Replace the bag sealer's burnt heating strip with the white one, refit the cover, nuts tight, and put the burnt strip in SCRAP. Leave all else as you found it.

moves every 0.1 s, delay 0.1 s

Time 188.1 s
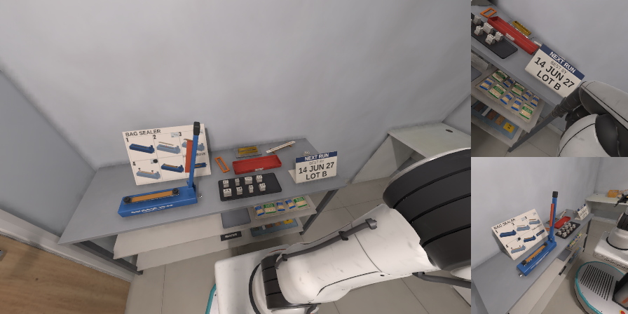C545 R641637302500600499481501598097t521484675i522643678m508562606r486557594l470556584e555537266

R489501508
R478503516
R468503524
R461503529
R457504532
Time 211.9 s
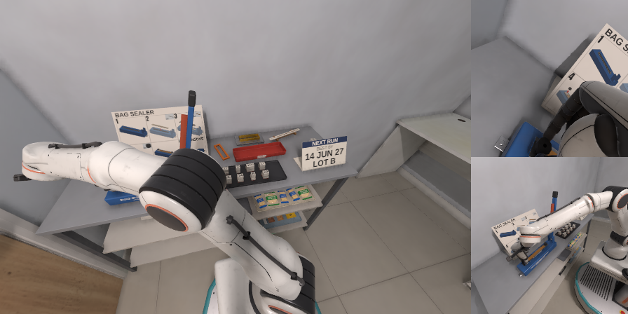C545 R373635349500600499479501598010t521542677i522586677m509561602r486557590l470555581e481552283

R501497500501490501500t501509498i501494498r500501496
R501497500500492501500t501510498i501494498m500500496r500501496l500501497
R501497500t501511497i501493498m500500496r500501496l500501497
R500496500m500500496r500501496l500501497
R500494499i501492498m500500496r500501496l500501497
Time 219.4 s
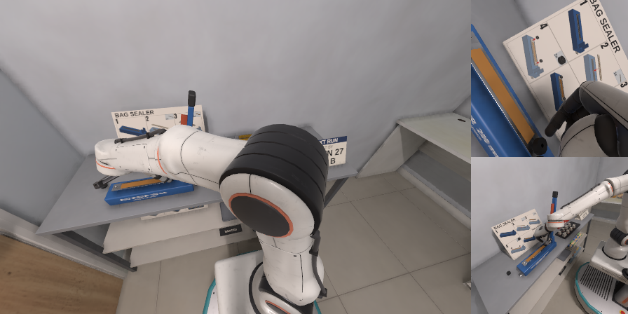C545 R426633359532594513460501592017t522539676i522594678m509561603r486557592l470556583e510537276

R502504495t499498501i499501501m499500502r500500502l500500502
R502500490t500501500i500497499r499500500l501500500
R496499484t501508499i501491498m500501497r500501497l501501497
R488500483t501516496i502482495m500500495r500500496
R482499504t501512497r500500496l501501496
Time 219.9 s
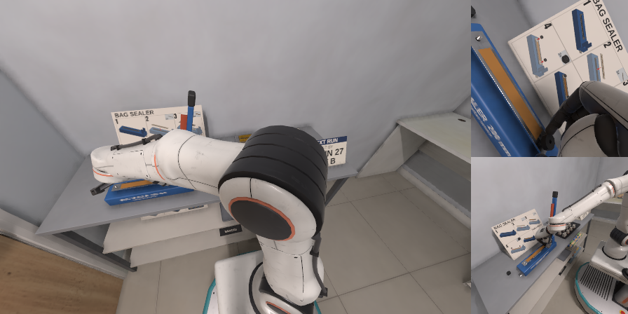C545 R424635355532594514460500592015t522544675i522598678m509562603r486558592l470556583e510537275

R485499527t500507498m500500495r500500496l501501496
R502500524t499487504i498512504m500500503r500500503l500500503
R520499509m500500503r500500503l500499502
R528498510t494484504i498512503m500500503
R527501515t488487502m500500503r500500502l500500502
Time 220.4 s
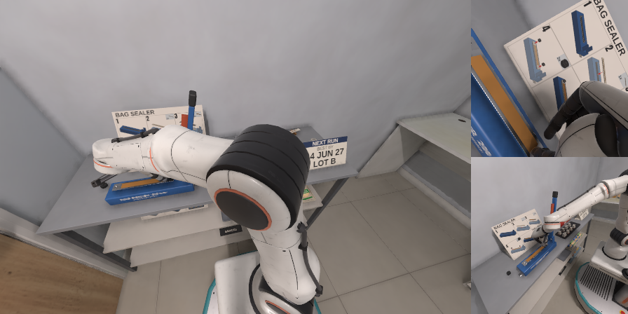C545 R424634361532594513461501592012t532543676i522592678m509561602r486557592l470556582e506538278

R525502498t488496500
R519499473t494501499m500500503r500500502l500500502
R500498475t500504499
R482499490t502505499
R476501490
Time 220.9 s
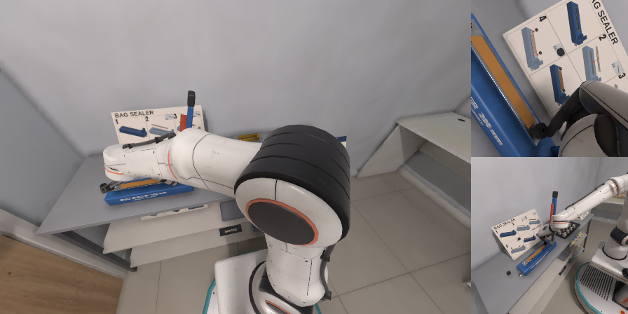C545 R430635357531594514461500592022t519536677i521597679m509561605r486557594l469556584e514536274

R479500485t502502500i501495499
R481499504i502491499
R484499527i501491498
R500500525i500498500
R518499510i499501500
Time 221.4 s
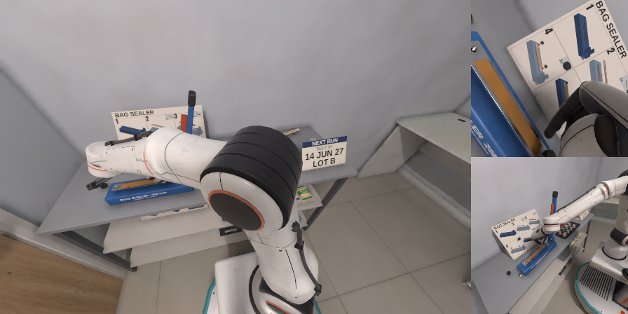C545 R420635361533594513461501592017t521539677i522592677m509561605r486557594l469556584e504539278

R525498510
R524499515t494502499
R522499496t494507499
R518499471t497507499
R500499474t500502500
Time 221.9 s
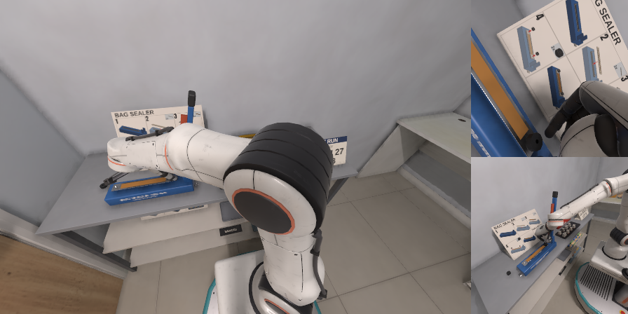C545 R431635361532594513461501592018t520539676i521594678m509561606r486557594l469556584e511537276

R482499490t501500500
R476500490t502499500
R479500485t501499500
R481501504i502492499
R485502527i501492499
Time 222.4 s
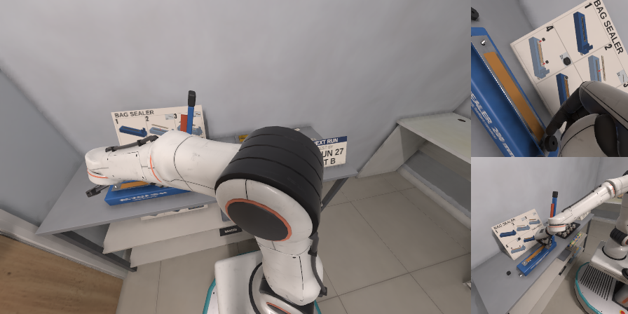C545 R423635354532594513461500592019t521539676i521597678m509561605r486557594l469556584e509537275

R502502524i500498500
R520500509i499501500
R525498509
R523500514t495502500
R521500495t495506499
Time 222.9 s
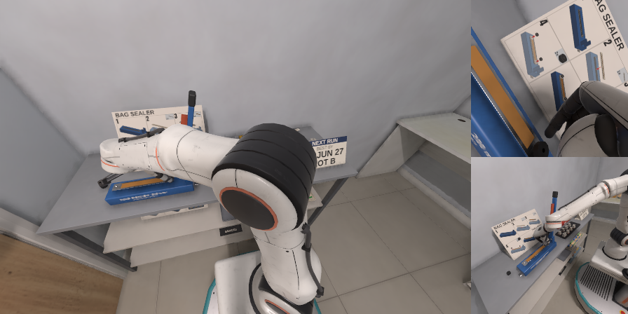C545 R427635364532594513461501592023t523534677i521594678m509561606r486557594l469556584e507538278

R518499471t497506499
R501498474t500501500
R482499490
R476500490
R478500485i501493499
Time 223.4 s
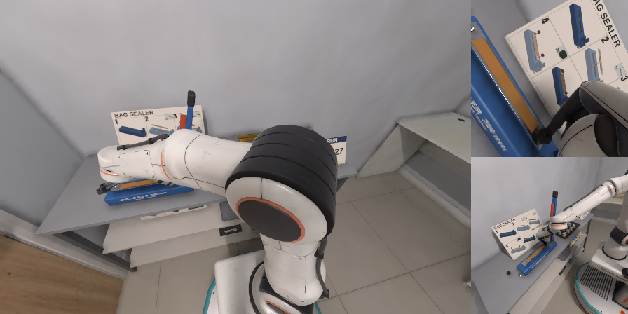C545 R427635356532594514461500592020t520539677i520600679m509562606r486557594l469556584e511536274

R481500504i502490499
R483500528t501500500i502489498
R489500525i501496499
R497500509i500501500
Ri499503501
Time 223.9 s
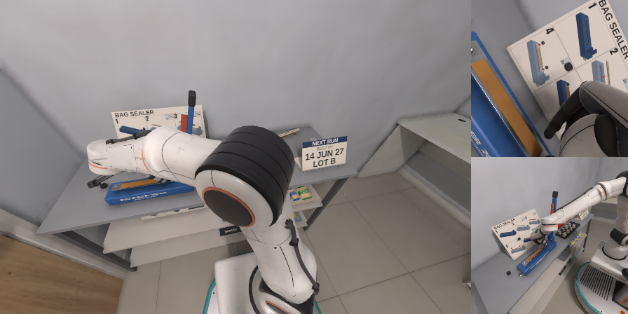C545 R419636362533594512461502592019t521536677i522591677m509561605r486557594l469556584e502540279

hold
R503499500t500503499
R512499500
R523499501t500503499
R525499510
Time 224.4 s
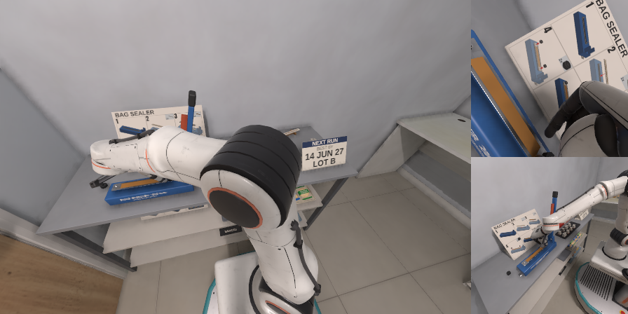C545 R422635362532594513461501592018t526538676i522594678m509561606r486557594l469556584e504539279

R523499516t494503500
R522499496t494509499
R518499471t497509499
R500498474t500501500
R482499490t501498500
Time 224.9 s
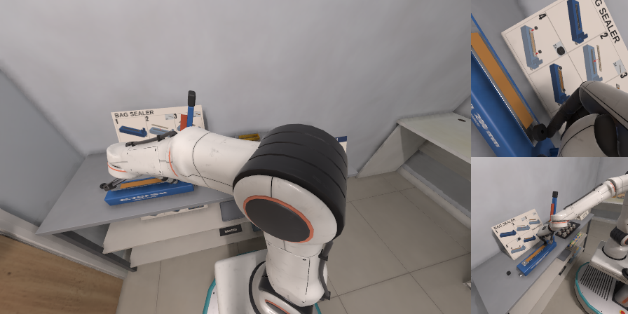C545 R432635357531594513461500592015t520542676i521594678m509561606r486557594l469556584e513536274

R476500490
R479499485i501495499
R481498504i501492498
R484499528i501491498
R501499525i500498499
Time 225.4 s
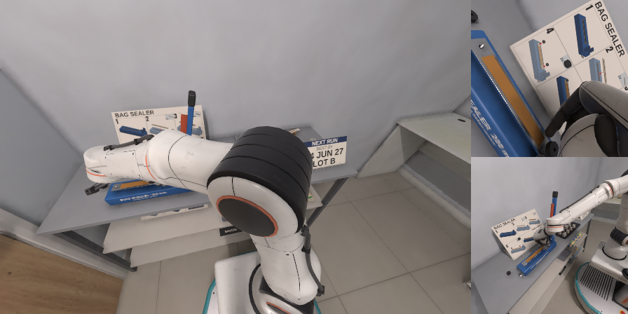C545 R421635358532594514461500592017t521539676i521594678m509561605r486557594l469556584e506538276

R519499510i500501500
R525498509
R524500514t493502500
R522501496t493507499
R518500472t496507499
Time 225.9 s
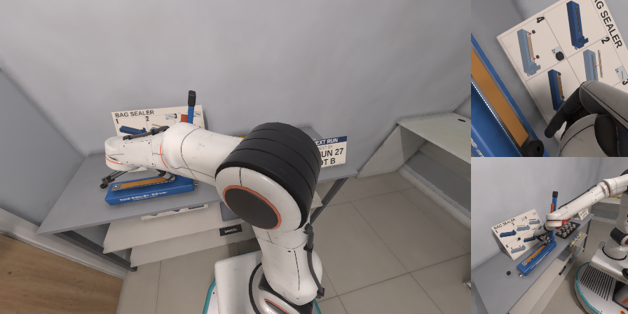C545 R429635364532594513461501592020t521536677i522594678m509562606r486557594l469556584e509537278

R500498475t500502500
R482499491t502500500
R476500490t502499500i500498500
R479499485
R481499504i501493499
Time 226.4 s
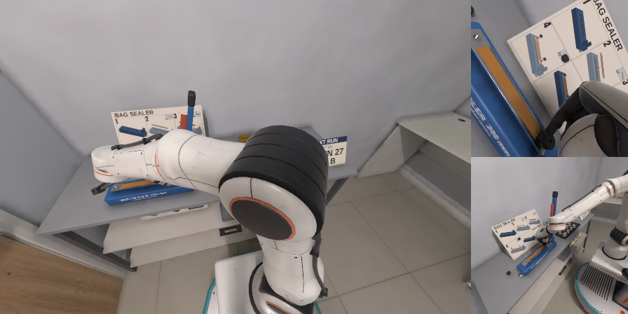C545 R425635355532594513461500592020t521539677i521600679m509562606r486557594l469556584e510537275

R485500528i501493499
R501500525i500498500
R519499510i499500500
R525499510
R523501515t494503500i500501500
